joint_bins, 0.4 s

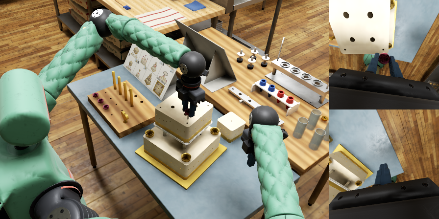R joints 115 61 -103 112 -76 93 -115, 697 -344 265, 0 0 -100, -26 -97 0, 0. L joints 113 23 -90 108 112 -92 85, 629 -74 345, 0 0 -100, 0 -100 0, 29. Torso joints 538. Base. Camera 16 -749 1151, 45 60 -66, 81 -59 1

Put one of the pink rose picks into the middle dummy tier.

128 128 128 128 128 128 128 0 128 129 128 128 128 128 128 49 128 128 128 128
